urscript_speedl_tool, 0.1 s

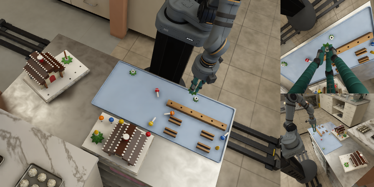R 330 908 593, 0 100 -1, 98 0 -21, 16. Base. Camera 1008, 7 85 52, 100 -8 0

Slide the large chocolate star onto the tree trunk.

speedl(in_tool([0.019, -0.202, -0.022, 0.01, 0.00, -0.08]), a=5)
rq_move(228)
set_base([0.000, 0.000, 0.00])
